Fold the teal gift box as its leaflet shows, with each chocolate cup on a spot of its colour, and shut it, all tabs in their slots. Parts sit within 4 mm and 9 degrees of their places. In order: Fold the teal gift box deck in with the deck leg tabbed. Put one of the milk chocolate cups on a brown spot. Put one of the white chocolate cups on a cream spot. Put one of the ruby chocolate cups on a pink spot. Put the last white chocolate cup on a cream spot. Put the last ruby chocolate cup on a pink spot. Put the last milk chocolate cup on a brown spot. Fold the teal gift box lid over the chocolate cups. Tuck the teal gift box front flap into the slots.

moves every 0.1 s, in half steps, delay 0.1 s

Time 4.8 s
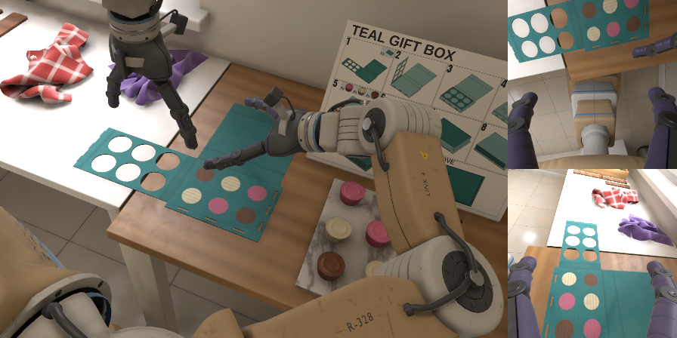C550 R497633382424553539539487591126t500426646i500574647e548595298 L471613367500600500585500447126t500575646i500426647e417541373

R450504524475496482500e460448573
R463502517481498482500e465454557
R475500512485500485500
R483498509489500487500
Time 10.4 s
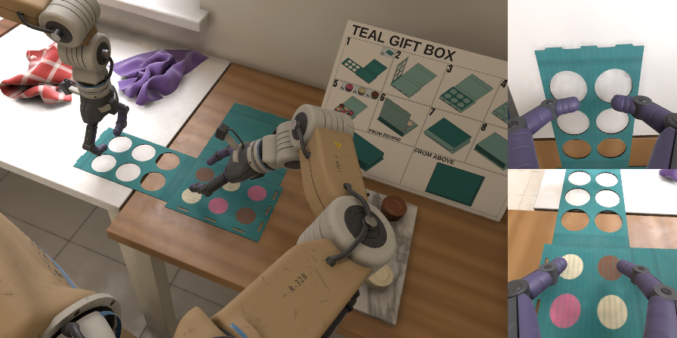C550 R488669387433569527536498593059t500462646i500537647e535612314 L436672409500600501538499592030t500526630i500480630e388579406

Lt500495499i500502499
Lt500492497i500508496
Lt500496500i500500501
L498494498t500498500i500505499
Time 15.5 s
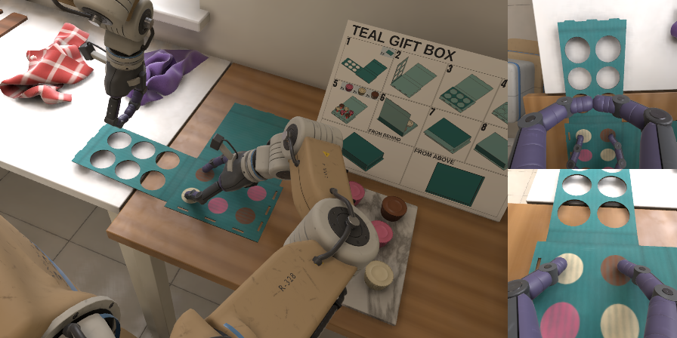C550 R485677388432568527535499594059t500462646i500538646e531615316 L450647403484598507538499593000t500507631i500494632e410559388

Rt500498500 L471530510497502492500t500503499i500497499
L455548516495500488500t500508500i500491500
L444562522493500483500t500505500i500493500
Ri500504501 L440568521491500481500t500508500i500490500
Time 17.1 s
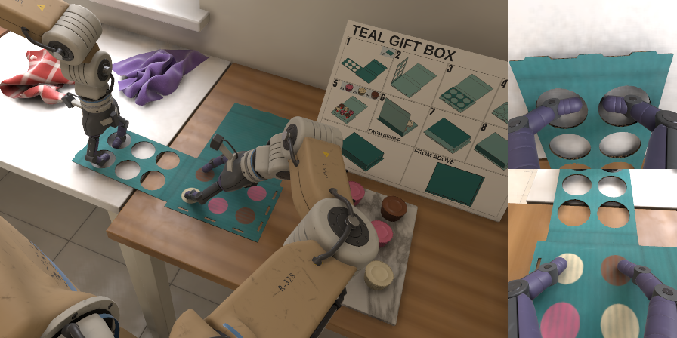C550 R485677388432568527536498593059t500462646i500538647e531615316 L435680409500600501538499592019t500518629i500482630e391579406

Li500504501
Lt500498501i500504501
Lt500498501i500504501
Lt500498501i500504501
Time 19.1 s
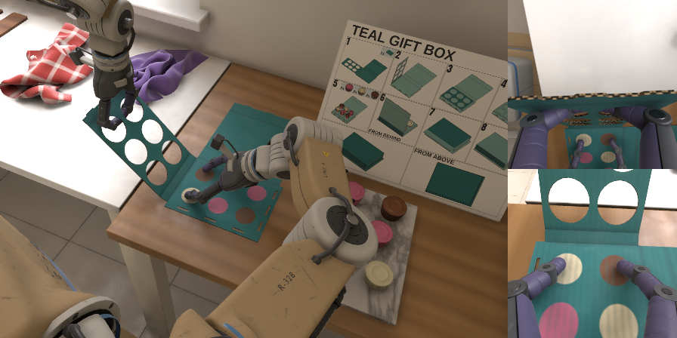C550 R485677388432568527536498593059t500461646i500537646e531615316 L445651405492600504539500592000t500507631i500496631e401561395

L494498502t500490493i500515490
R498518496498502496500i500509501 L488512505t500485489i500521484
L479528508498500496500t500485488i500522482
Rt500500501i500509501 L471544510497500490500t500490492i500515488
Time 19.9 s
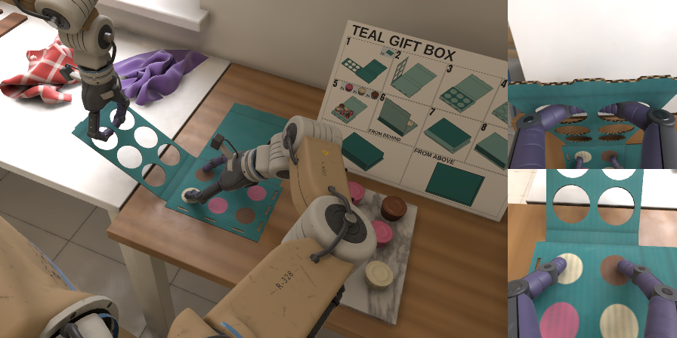C550 R485677388432568527536499593059t500461646i500538647e531615316 L438664408500600501539500592014t500517631i500486630e391568403

R513486491 L494468502498488498500t500505500
R542482479t500499500 L490462503496466498500
R569486467i500499500 L484472503492442497500t500503499i500497500
R586492457i500493499 L480482504490422495500t500509500i500491500
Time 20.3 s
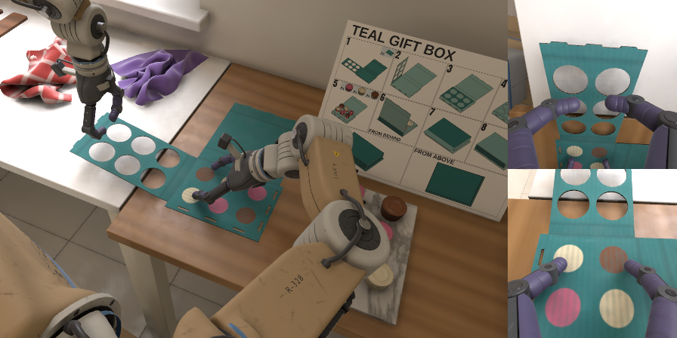C550 R493675385433569527536498593068t500461646i500546648e536613312 L436658409501600498517502599027t500522630i500479630e386566403

R590494457i500492499 L479492506488412495500t500508500
R588496459 L477498506488408495500e457520515
R579500462 L475498506488406495500e455520512
R550514472 L475498506488408495500e453520510
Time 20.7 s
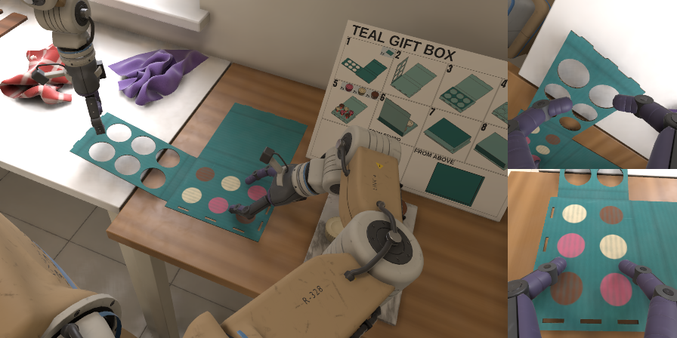C550 R511675377433569527536498593061t500461646i500539647e541610308 L432657411508599493454510588043t500530630i500471631e375570407

R523526484 L477500506488408495500
R503520492 L479504506488416495500
R498514494 L483510507490430497500
Rt500501500 L490526503494456498500
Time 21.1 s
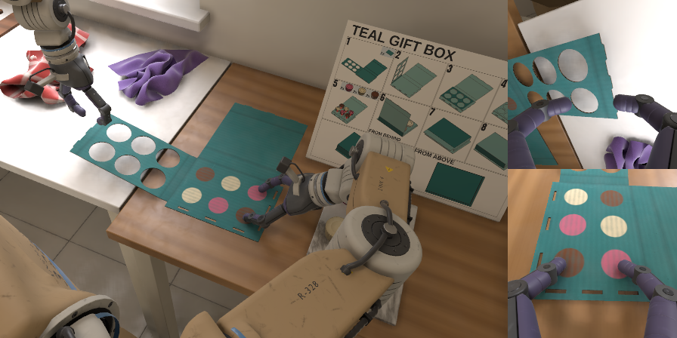C550 R515677376432568527536498593061t500461646i500538646e540609309 L428658412516598493413517546043t500530630i500470631e366574408

L496534500498480500500
L498526498
hold
hold
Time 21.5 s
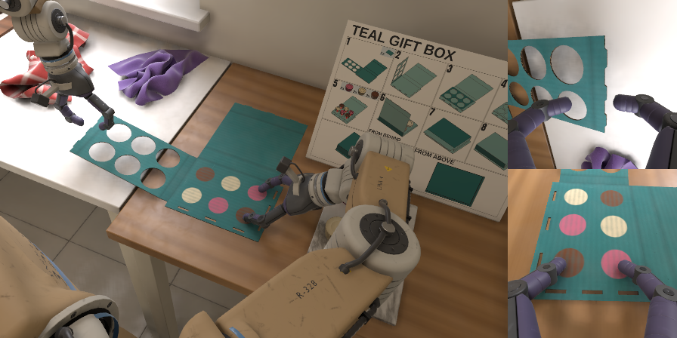C550 R515677376432568527536499593061t500461646i500538646e540609309 L427664412517598493409518538043t500530630i500470631e365578409

L500496496500500500500
Ri500499501
Rt500502501 L500500498498500498500
L500510500495500486500
L498520500490500473500
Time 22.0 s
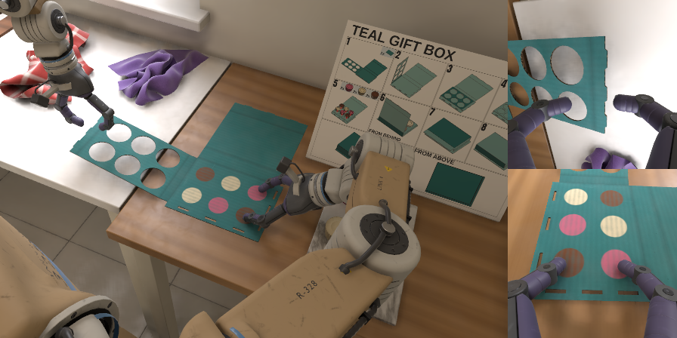C550 R515677376432568527536499593060t500461646i500538646e540609309 L427665412520598491410522537043t500530630i500470631e363580409

L498524498487500467500
L504526496487500467500
Ri500499501 L515520493493500483500
L525512490502500504500e536498507
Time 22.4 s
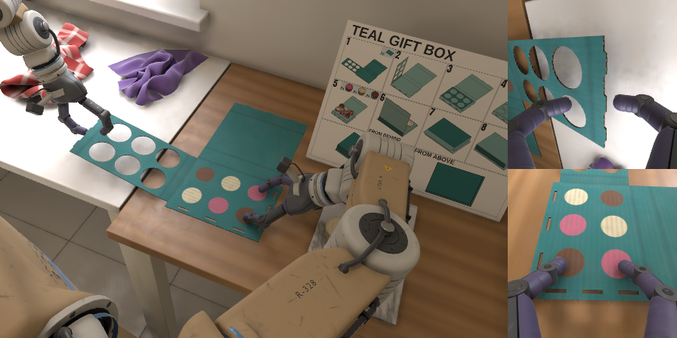C550 R515677376432569527536499593060t500461646i500538647e540609309 L428670412538591484416542535043t500530630i500470631e353588409

L523504490508500521500
Rt500502500 L513502493514500529500
R498514494 L504502494515500533500
L502502496515500535500
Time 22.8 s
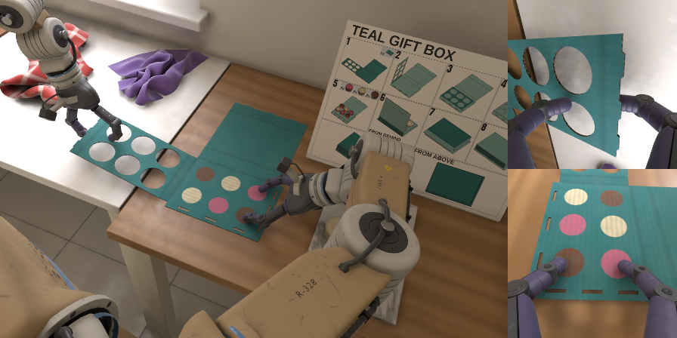C550 R515676376432568527536498593060t500461646i500538647e540609309 L431672411521597491410523537043t500530630i500470631e367583410

L502502498515500535500
L500502498515500535500
Rt500503499 L500506496515500537500
L502510496515500535500t500501500i500502501e607488468
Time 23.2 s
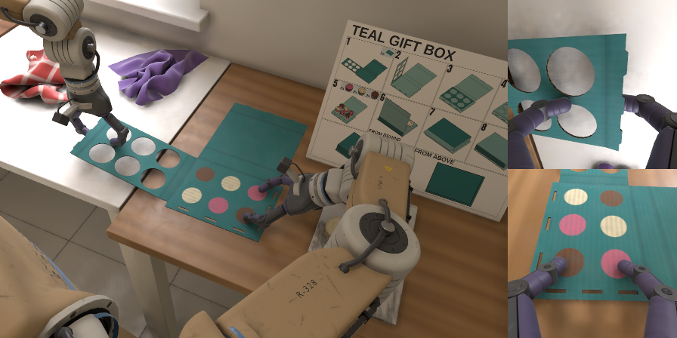C550 R515677376432568528536498593060t500461646i500538647e540609309 L431672411497600501408497539045t500532632i500470629e385580407

L506516494514500529500t500495497i500509499e597492466
L509518493509500519500t500487494i500516496e568500473
L513518493500500500500t500483492i500518495
L517516491493500481500t500485494i500512498
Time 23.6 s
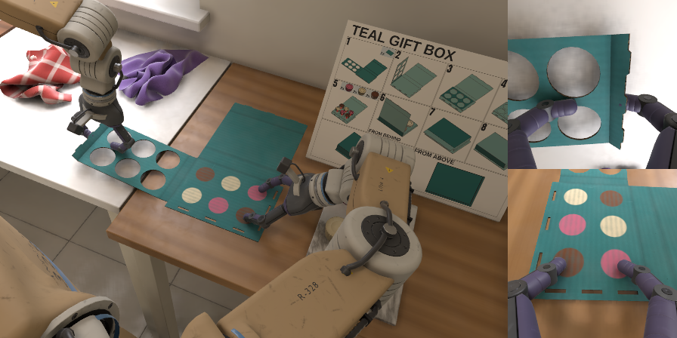C550 R515677376432568528536498593060t500461646i500538647e540609309 L432676411485599506409484538031t500531632i500484623e396579403

L525512488492500477500t500490495i500501504
L527510486492500479500t500493496i500494506
Rt500503501 L525510490492502479500t500495497i500489508
Ri500500501 L519512489490502475500t500496497i500486509
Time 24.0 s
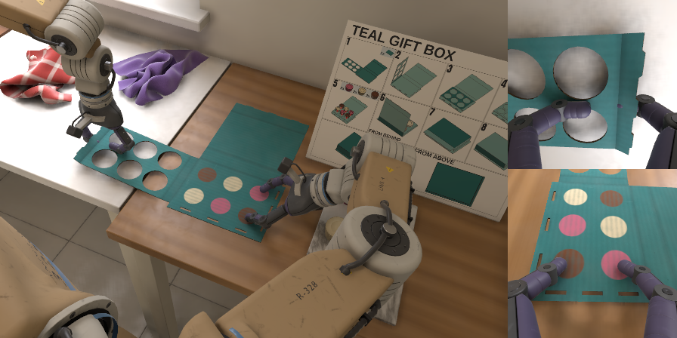C550 R516677376433569528536498593059t500462645i500538647e541609309 L435679409501600500407501538026t500532632i500490621e388582407

Ri500500501 L513510493493502483500t500493498i500489509
Ri500499500 L511502493i500491508
Rt500501501i500499500 L506492494502500506500t500493499i500491507
L502480496507500515500
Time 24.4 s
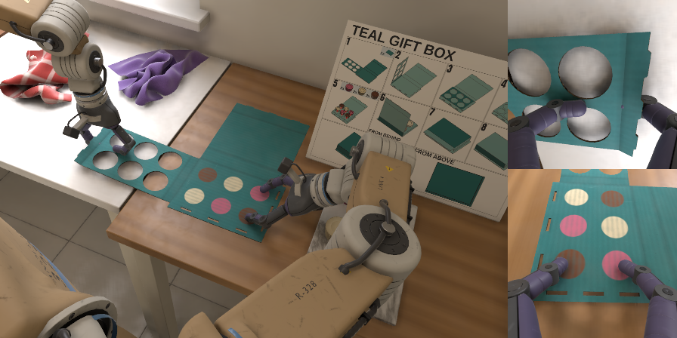C550 R515677375433569527536498593059t500463646i500539647e540609309 L435679409507600497408507538030t500533632i500486623e384583408

L494470500510500523500t500494498i500491507
L486466501512500527500i500491507
Rt500500501 L475472506510500525500
L469482508507500519500
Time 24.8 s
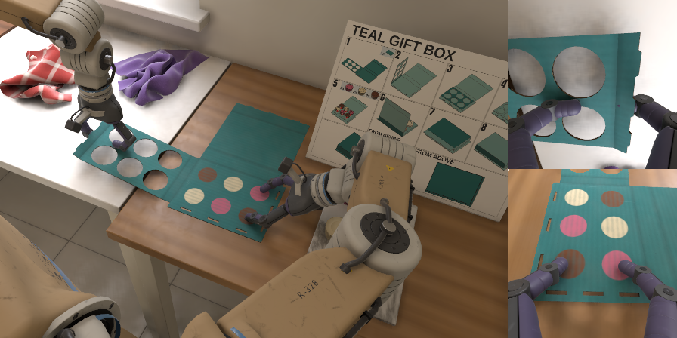C550 R515677375432568527536499593059t500463646i500539647e540609309 L433673410492600504408491538036t500530632i500477627e391578405

Rt500499500i500498500 L475492506503500512500i500500503
L488496503t500495497i500504501
L496498500502500502500
Rt500499500
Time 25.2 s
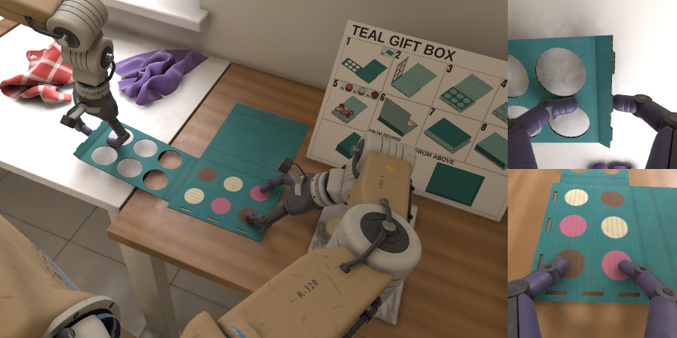C550 R515677376432569527536499593059t500462646i500538646e540609309 L430672411487599505408486538034t500528630i500477629e392577405

Rt500499500 Lt500498499i500501501
Rt500498500
Li500500501
Rt500498501 Lt500498499
L498500498
hold
Ri500498501 Lt500499499i500499501
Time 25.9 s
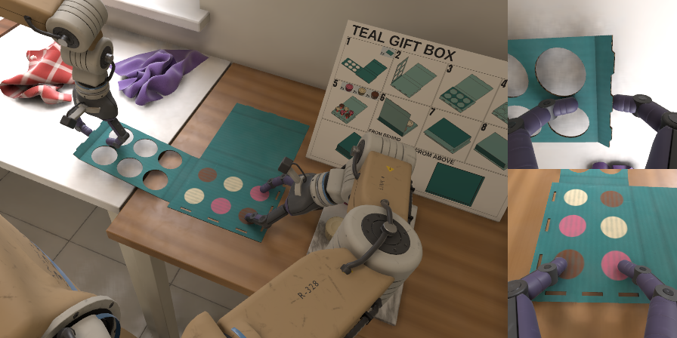C550 R515677376433569527536498593059t500462646i500538646e540609309 L430672411487599505408486537034t500528631i500477629e392577405

Rt500498501
hold
hold
Rt500498501 L500498498
